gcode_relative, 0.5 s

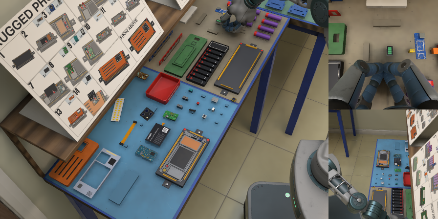R 375 -609 25, 45 -21 -87, -85 -38 -35, 2, tips 0 -10 158, 11 0 157, 0 12 159, -12 0 159. Base. Camera 434 551 1061, 12 -58 -81, -99 -10 -8

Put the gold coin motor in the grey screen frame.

G91 G1 X-39.9 Y18.5 Z29.6 A0.0 B0.0 C0.0 S0.0
